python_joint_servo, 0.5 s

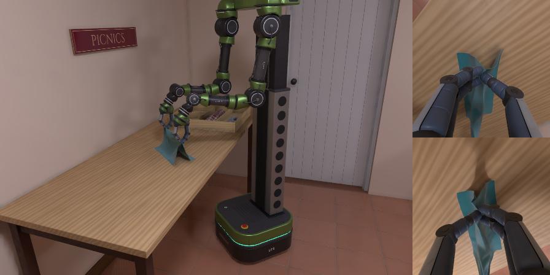R joints -9 1 98 -7 -57 -169, 549 -160 134, 5 0 -100, -100 0 -5, 0, tips 0 -8 144, 12 4 146, -12 4 146. L joints -15 3 95 -12 -58 -162, 553 114 131, 5 0 -100, 100 0 5, 0, tips 0 6 146, 12 -5 147, -12 -6 147. Torso joints 788. Base. Camera 1088 1643 726, -38 -86 -34, -91 42 -3
right.servo_j([-0.156, 0.024, 1.710, -0.128, -0.998, -2.955])
right.gripper.move(0.000)
right.move_thumb(0.000, -0.008, 0.144)
right.move_index(0.012, 0.004, 0.146)
right.move_middle(-0.012, 0.004, 0.146)
left.servo_j([-0.267, 0.061, 1.661, -0.215, -1.005, -2.825])
left.gripper.move(0.000)
left.move_thumb(0.000, 0.006, 0.146)
left.move_index(0.012, -0.005, 0.147)
left.move_middle(-0.012, -0.006, 0.147)
torso.move(0.788)
base.move(0.000, 0.000, 0.000)

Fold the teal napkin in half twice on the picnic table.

right.servo_j([-0.151, 0.077, 1.801, -0.140, -1.052, -2.955])
right.move_thumb(0.000, 0.004, 0.138)
right.move_index(0.012, -0.006, 0.141)
right.move_middle(-0.012, -0.007, 0.141)
left.servo_j([-0.260, 0.102, 1.768, -0.230, -1.067, -2.837])
left.move_thumb(0.000, -0.010, 0.138)
left.move_index(0.012, 0.007, 0.141)
left.move_middle(-0.012, 0.008, 0.141)
